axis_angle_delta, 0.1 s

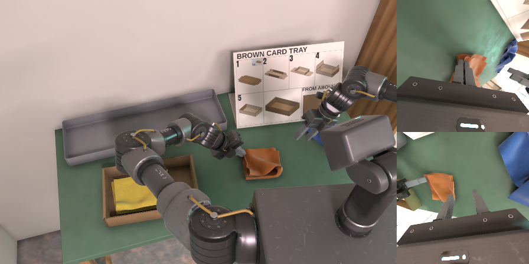R 565 -104 95, -6 43 -90, 19 -88 -43, 43. L 557 115 24, 14 -63 -77, 16 -75 64, 2. Base. Camera -242 295 1203, 61 -2 -79, -6 -100 -2

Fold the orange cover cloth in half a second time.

left position: 0.2 0.2 -0.2; rotation: -0.02 0.03 -1.00 0.5; gripper: 1.6
